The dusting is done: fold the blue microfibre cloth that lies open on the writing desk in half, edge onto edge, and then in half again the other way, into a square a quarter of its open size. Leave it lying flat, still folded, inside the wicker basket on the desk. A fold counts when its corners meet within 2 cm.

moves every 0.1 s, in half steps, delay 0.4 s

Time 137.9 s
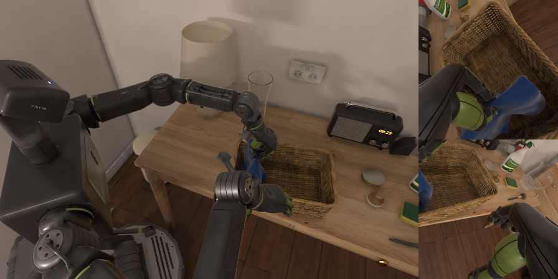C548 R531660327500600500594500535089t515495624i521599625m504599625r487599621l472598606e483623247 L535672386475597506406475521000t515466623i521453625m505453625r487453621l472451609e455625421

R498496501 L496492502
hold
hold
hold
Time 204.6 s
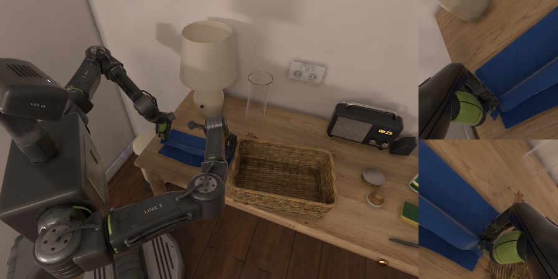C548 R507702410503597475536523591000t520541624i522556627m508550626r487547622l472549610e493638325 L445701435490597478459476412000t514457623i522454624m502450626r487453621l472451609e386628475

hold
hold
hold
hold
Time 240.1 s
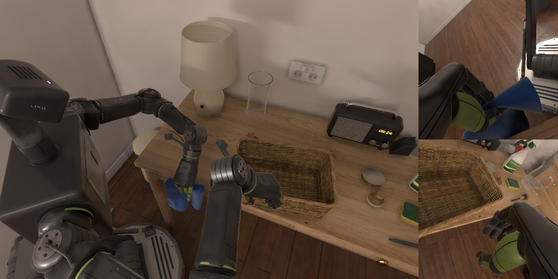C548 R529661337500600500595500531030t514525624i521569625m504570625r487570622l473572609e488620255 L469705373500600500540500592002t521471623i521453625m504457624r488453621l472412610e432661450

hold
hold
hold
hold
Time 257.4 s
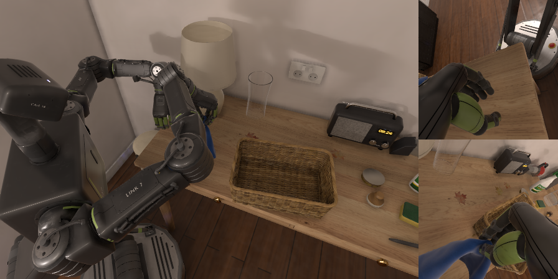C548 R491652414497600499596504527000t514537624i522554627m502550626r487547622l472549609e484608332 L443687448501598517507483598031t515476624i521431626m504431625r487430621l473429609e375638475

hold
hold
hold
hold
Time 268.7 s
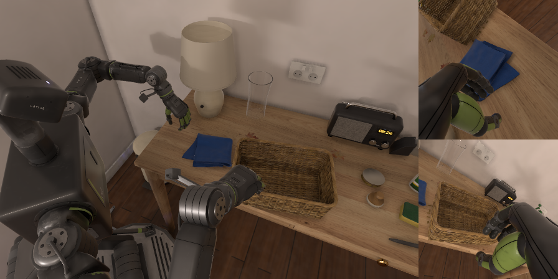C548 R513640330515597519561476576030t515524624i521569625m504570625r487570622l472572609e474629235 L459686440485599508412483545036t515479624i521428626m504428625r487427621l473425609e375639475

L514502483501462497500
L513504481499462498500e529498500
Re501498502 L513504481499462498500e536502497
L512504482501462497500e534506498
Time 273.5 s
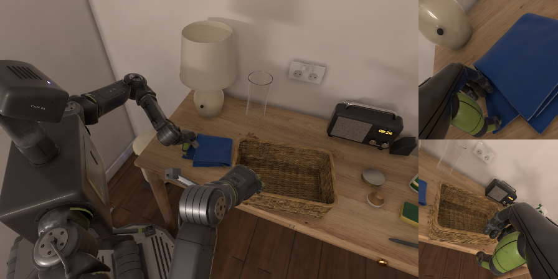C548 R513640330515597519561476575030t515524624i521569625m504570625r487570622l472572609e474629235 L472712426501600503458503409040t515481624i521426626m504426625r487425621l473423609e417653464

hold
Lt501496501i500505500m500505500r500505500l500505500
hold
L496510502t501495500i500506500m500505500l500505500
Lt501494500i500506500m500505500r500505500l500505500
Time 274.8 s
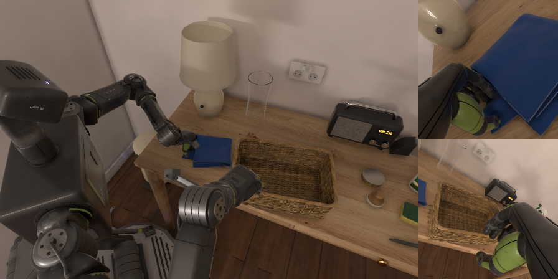C548 R513640330515597519561476575030t515524624i521569625m504570625r487570622l472572609e474629235 L472712426501600502458502409026t514479625i521438626m504438625r487437621l472436609e417653464

Li500508499m500505500r500505500l500505500
Li500506499m500505500r500505500l501505500
Li500505499m500505500r500505500l501505500
Lm500505500r500505500l500505500
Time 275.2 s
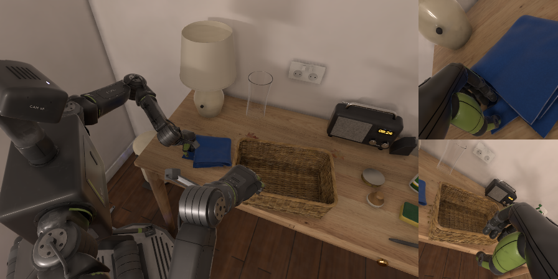C548 R513640330515597519561476575030t515524624i521569625m504570625r487570622l472572609e474629235 L472712426502600502458503409019t514479625i521447626m504445625r487444622l472443609e417653464

Lt501493500i500501500m500501500r500505500l500504500
Lt503478495i499508497m501503498
Lt504462487i498517492m501507495
Lt506456480i497521488m501511494
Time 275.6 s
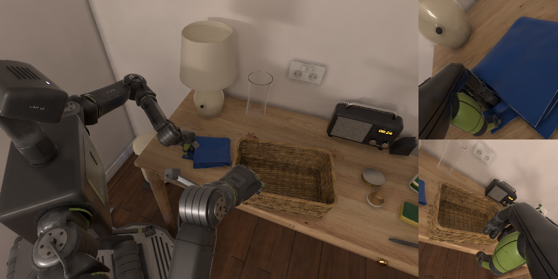C548 R513640330515597519561476575030t515524624i521569625m504570625r487570622l472572609e474629235 L472712426501600502458502409012t514479625i521452625m504451625r487450622l472449609e417653464

hold
Lt506459480m501510495
Lm501510495
Lt506459480m501511495
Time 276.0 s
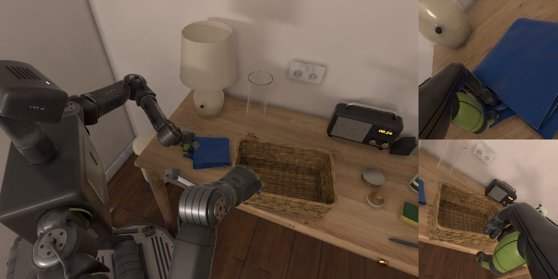C548 R513640330515597519561476575030t515524624i521569625m504570625r487570622l472572609e474629235 L472712426501600502458503409001t514470624i521454624m504454624r487453622l472451609e417653464

hold
L495506502
L489500505
L481492506
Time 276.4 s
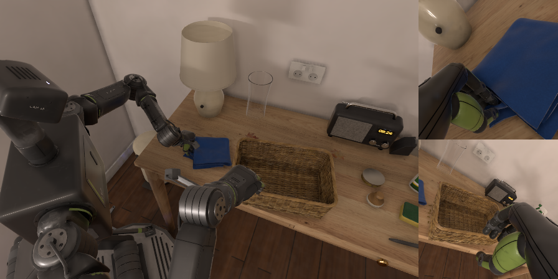C548 R513640330515597519561476575030t515524624i521569625m504570625r487570622l472572609e474629235 L472712426502600502458503409000t515469624i521453624m504454624r487453622l472451609e417653464

L471478508
L463462510498500501500
L458452510496502502500
L458446510493502503500
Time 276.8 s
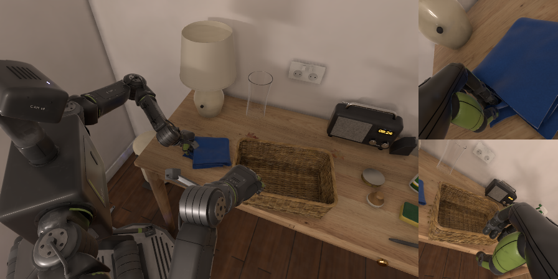C548 R513640330515597519561476575030t515524624i521569625m504570625r487570622l472572609e474629235 L470711427501600502458503409000t515469624i521453625m505454625r487453622l472451609e415653465

R498498501 L460444509491502504500e460464522
L462442508491504504500e457464521
L465440511491504504500e455466518
L470438511492502506500e461466515
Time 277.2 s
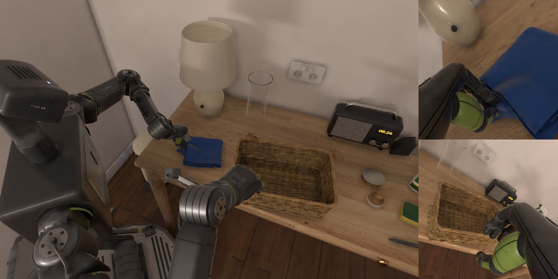C548 R513640330515597519561476575030t515524624i521569625m504570625r487570622l472572609e474629235 L462702429500600500457500410000t515469624i521453625m505454625r487453622l472451609e408648469

L477436512493502505500e469468509
L483434512495502502500e473464508
Re501502502 L486432513495502502500e472456506
L486432513e476460504
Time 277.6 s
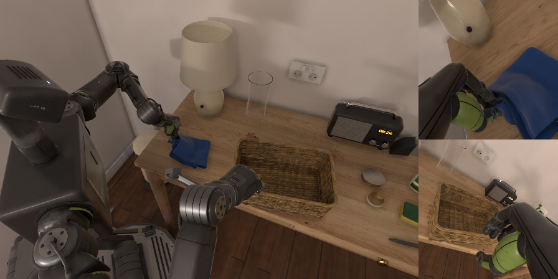C548 R513640331515597519561476575030t515524624i521569625m504570625r487570622l472572609e474629236 L455690431497600493455493411000t515469624i521453625m505454625r487453622l472451609e399640473

L487432510496502502500e478458501
L492432506496502502500e481454502
L495432504496500502500e488450497
L499430503e493448494
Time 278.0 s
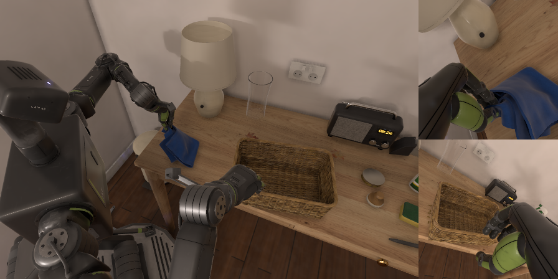C548 R513640331515597519561476575030t515524624i521569625m504570625r487570622l472572609e474629236 L452675433495599490454489412000t515469624i521453625m505454625r487453622l472451609e393632474

L502430499498502501500e494448492
L503432501e493448490
L503436501e495452489
L505442502e498460490
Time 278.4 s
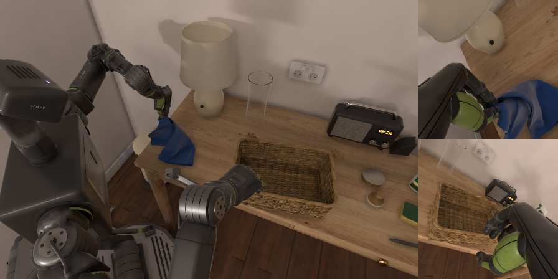C548 R513640331515597519561476575030t515524624i521569625m504570625r487570622l472572609e474629235 L451661435494599488454487412000t515469624i521453625m505454625r487453622l472451609e390622474

L505456502e498468490
L503470501e495476493
L500484500e498488496
hold
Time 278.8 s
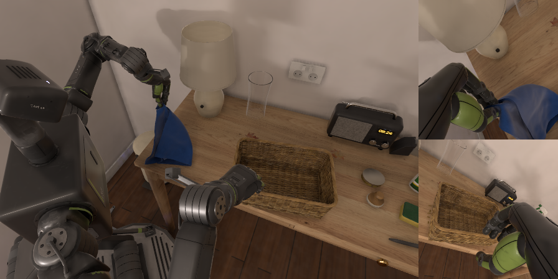C548 R513640331515597519561476575030t515524624i521569625m504570625r487570622l472572609e474629235 L452647435494599488453487413000t515469624i521453625m505454625r487453622l472451609e389611472

hold
hold
hold
hold
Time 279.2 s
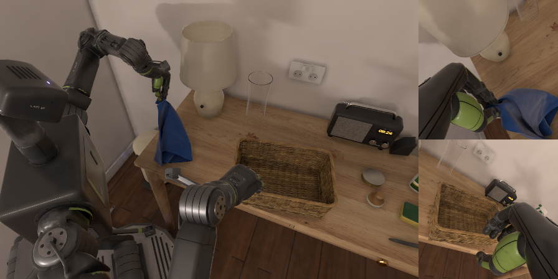C548 R513640331515597519561476575030t515524624i521569625m504570625r487570622l472572609e474629235 L452643435494599488453487412000t515469624i521453625m505454625r487453622l472451609e388608471

hold
hold
hold
hold
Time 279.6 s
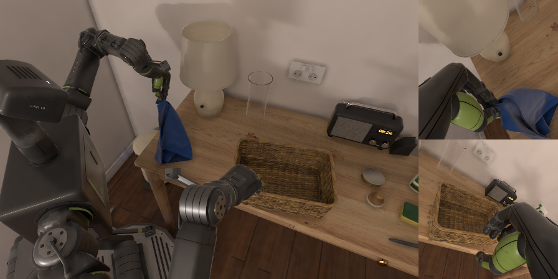C548 R513640331515597519561476575030t515524624i521569625m504570625r487570622l472572609e474629235 L452643435494599488453487412000t515469624i521453625m505454625r487453622l472451609e389608471

hold
hold
hold
hold
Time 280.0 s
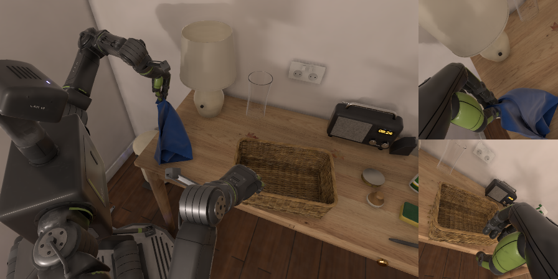C548 R513640331515597519561476575030t515524624i521569625m504570625r487570622l472572609e474629235 L452643435494599488453487412000t515469624i521453625m505454625r487453622l472451609e389608471

hold
hold
hold
hold
hold
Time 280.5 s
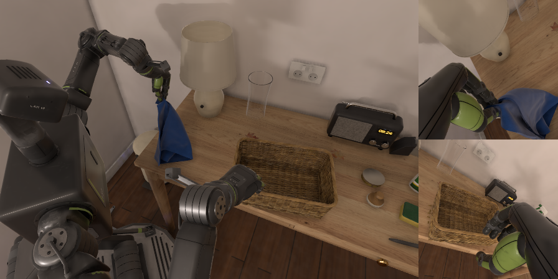C548 R513640331515597519561476575030t515524624i521569625m504570625r487570622l472572609e474629235 L452643435494599488454487412000t515469624i521453625m505454625r487453622l472451609e388608471

L506492499
L513486501e507486495
L524478500502502499500e510472489
L532470499505502496500e514462483
L542466497505502496500e521458478
L549468496505504496500e530466478
L555476495507504495500e539476479
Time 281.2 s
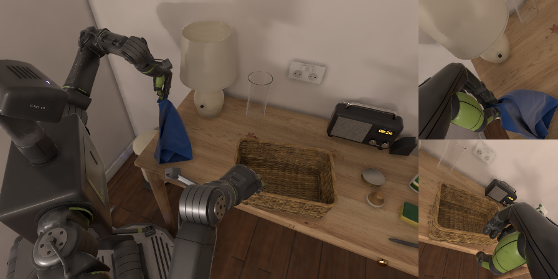C548 R513640331515597519561476575030t515524624i521569625m504570625r487570622l472572609e474629235 L455641435494599489453487413000t515469624i521453625m505454625r487453622l472451609e390605469

L557484495507502495500
L559490494505502498500
L560492491505504496500
L558494488
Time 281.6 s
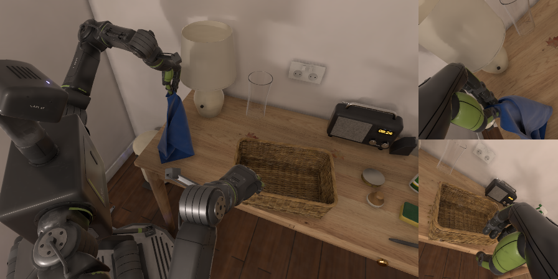C548 R513640330515597519561476575030t515524624i521569625m504570625r487570622l472572609e474629235 L466635435496600493451492413000t515469624i521453625m505454625r487453622l472451609e396598465

L557496486503502497500
L554496485505502496500
L548496485505502496500t505459480
L540496487e531490476
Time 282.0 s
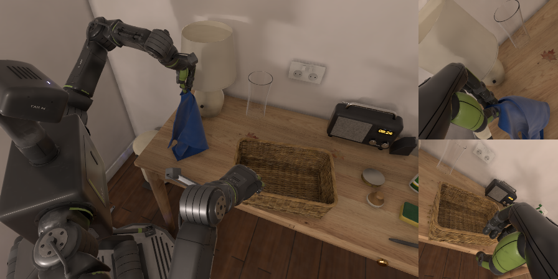C548 R513640331515597519561476575030t515524624i521569625m504570625r487570622l472572609e474629236 L479633433498600496449496414000t515468624i521453625m505454625r487453622l472451609e407595460

L532498488501502497500
L521498493t505459479
L514498496502500499500
L505498498502500499500
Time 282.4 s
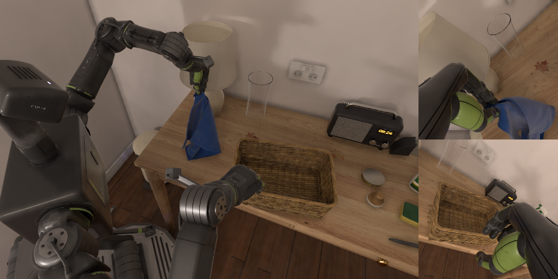C548 R513640330515597519561476575030t515524624i521569625m504570625r487570622l472572609e474629235 L492633429500600499448499415000t515468624i521452625m505453625r487453622l472451609e415594455

hold
hold
hold
hold
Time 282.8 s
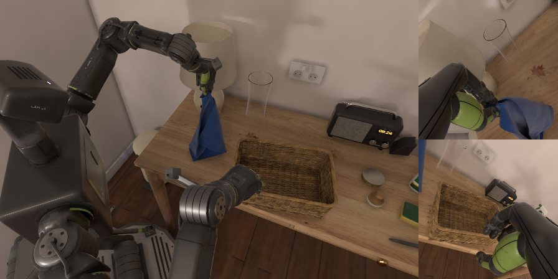C548 R513640330515597519561476575030t515524624i521569625m504570625r487570622l472572609e474629235 L495633428500600500447500415000t515468624i521452625m505453625r487453622l472451609e418593452

hold
L497498503
hold
L496498502
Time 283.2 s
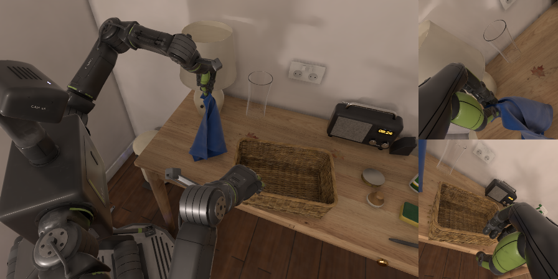C548 R513640330515597519561476575030t515524624i521569625m504570625r487570622l472572609e474629235 L495633428500600500447500415000t515468624i521452625m505453625r487453622l472451609e418593452

hold
hold
hold
hold
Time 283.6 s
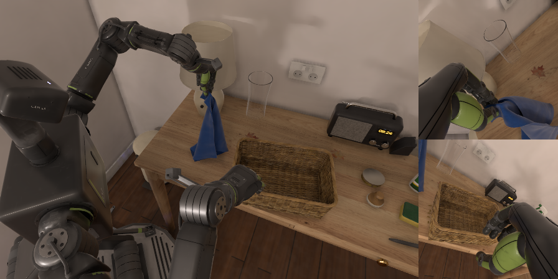C548 R513640330515597519561476575030t515524624i521569625m504570625r487570622l472572609e474629235 L494633429500600500447500415000t515468624i521452625m505453625r487453622l472451609e418593453

hold
hold
hold
hold
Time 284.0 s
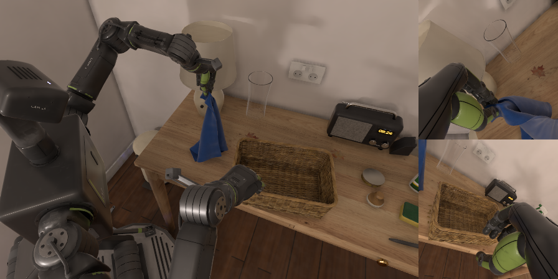C548 R513640330515597519561476575030t515524624i521569625m504570625r487570622l472572609e474629235 L494633429500600500447500415000t515468624i521452625m505453625r487453622l472451609e418593453

hold
hold
hold
hold
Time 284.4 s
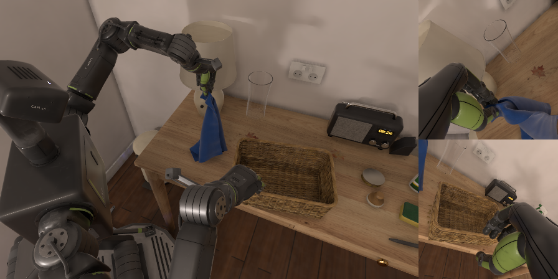C548 R513640330515597519561476575030t515524624i521569625m504570625r487570622l472572609e474629235 L494633429500600500447500415000t515468624i521452625m505453625r487453622l472451609e418593453

hold
hold
hold
hold
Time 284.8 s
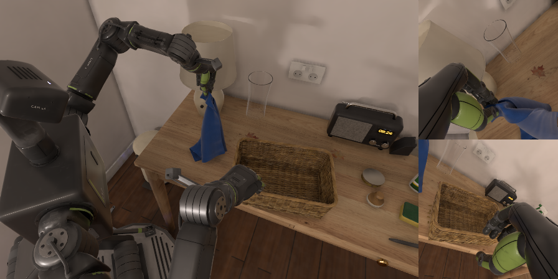C548 R513640330515597519561476575030t515524624i521569625m504570625r487570622l472572609e474629235 L494633429500600500447500415000t515468624i521452625m505453625r487453622l472451609e418593453

hold
hold
hold
hold
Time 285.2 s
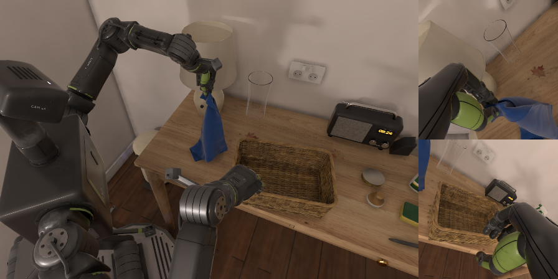C548 R513640330515597519561476575030t515524624i521569625m504570625r487570622l472572609e474629235 L494633429500600500447500415000t515468624i521452625m505453625r487453622l472451609e418593453

hold
hold
hold
hold
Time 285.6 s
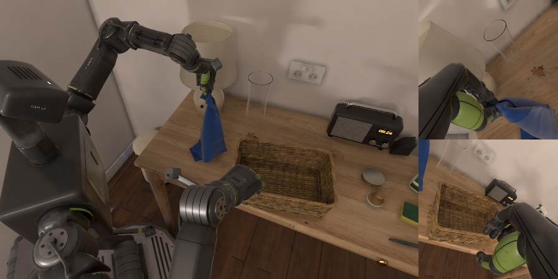C548 R513640330515597519561476575030t515524624i521569625m504570625r487570622l472572609e474629235 L494633429500600500447500415000t515468624i521452625m505453625r487453622l472451609e418593453

hold
hold
hold
hold
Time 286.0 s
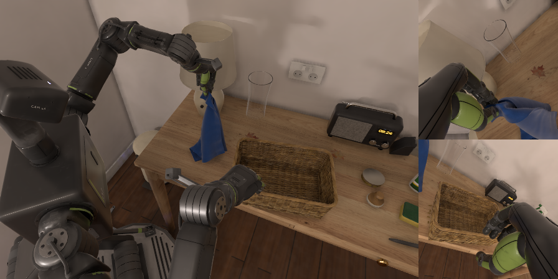C548 R513640330515597519561476575030t515524624i521569625m504570625r487570622l472572609e474629235 L494633429500600500447500415000t515468624i521452625m505453625r487453622l472451609e418593453

hold
hold
hold
hold
